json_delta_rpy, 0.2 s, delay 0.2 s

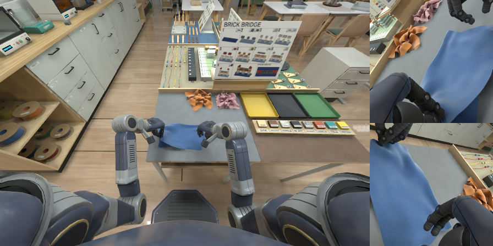R 424 -99 66, 0 0 -100, 85 53 0, 21, tips 15 30 124, 23 65 125, 6 66 125, -10 41 65, -21 39 59. L 442 137 62, 0 0 -100, -75 66 0, 0, tips 14 -43 124, 26 -47 125, 6 -50 125, -10 -43 56, -22 -42 51. Base. Head 0 54. Camera 105 0 645, 58 0 -81, 0 -100 0

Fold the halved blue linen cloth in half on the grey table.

{"right": {"position": {"x": -6.7, "y": 7.6, "z": -16.1}, "rotation": {"roll": -0.1, "pitch": -0.1, "yaw": 2.7}, "grip": 0.25}}
